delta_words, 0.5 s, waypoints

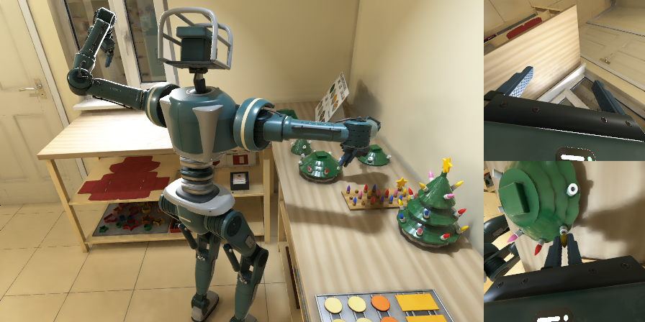R 411 741 1195, -36 92 16, 93 34 12, 11. L -663 297 1490, -51 77 39, -66 -64 40, 110. Base. Camera 835, -2 51 86, 100 5 0

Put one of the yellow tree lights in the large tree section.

R left 4 down 12 away 4 tipaway 0 close 3 L down 1 B500500500
